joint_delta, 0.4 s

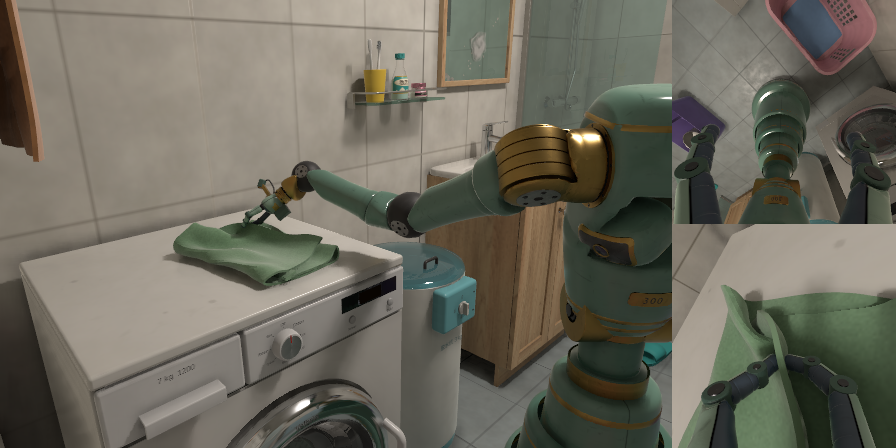R joints -46 30 129 55 60 -64 86, -242 -671 900, 14 -80 -59, -85 21 -49, 0, tips 0 -7 94, 0 4 93. L joints 100 18 -69 101 -82 111 -4, 358 -3 1022, 0 0 -100, 0 -100 0, 83, tips 0 50 96, 0 -49 97. Torso joints 310. Camera 711 -394 1204, -95 -8 -30, -7 100 -3

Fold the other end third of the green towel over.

R521481499553468512576499t500522484i500472475
